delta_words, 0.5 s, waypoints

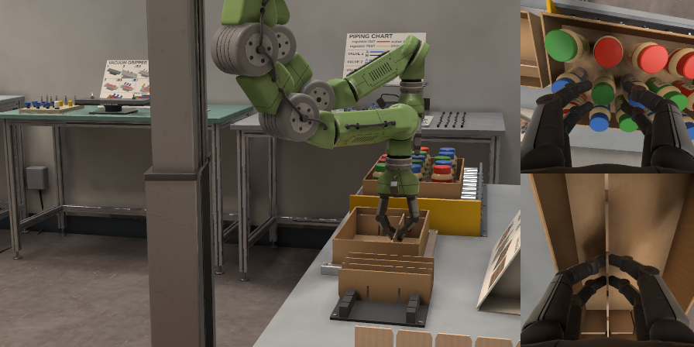R 308 482 1781, 0 100 0, -97 0 25, 0, tips 18 -6 146, 18 8 146, -18 7 146, -18 -7 146. L 395 338 2112, 0 100 0, 16 0 99, 44, tips 18 30 147, 18 -30 147, -18 -30 147, -18 30 147. Base. Camera 474, 0 19 98, 100 1 0

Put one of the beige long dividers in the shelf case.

R up 15 near 1 tipaway 0 open 14t500489500i500510500m500511500r500489500 L right 0 open 1t500500499i500500500m500500500r500500500 B500500500
